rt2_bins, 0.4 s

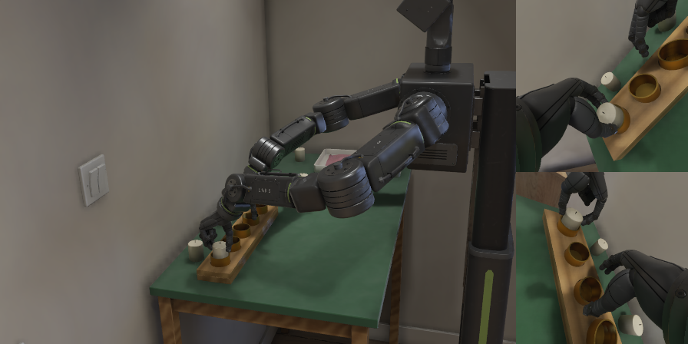R 543 186 77, 1 -2 -100, 76 65 -1, 68, tips 12 -1 105, 20 79 106, 5 79 105, -8 34 56, -18 33 50. L 543 344 75, -2 -1 -100, -99 16 1, 33, tips 14 -12 105, 20 -58 105, 6 -57 105, -8 -36 47, -18 -35 43. Base. Camera -6 1525 749, 32 -88 -35, -94 -33 -5

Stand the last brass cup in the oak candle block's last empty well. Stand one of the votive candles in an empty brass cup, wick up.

0 129 125 134 128 128 128 42 128 128 128 128 128 128 128 128 128 128 128 128 128 128 128 127 128 121 128 128 128 197 128 128 128 128 128 128 128 128 128 128 128 128 128 128 128 128 128 128
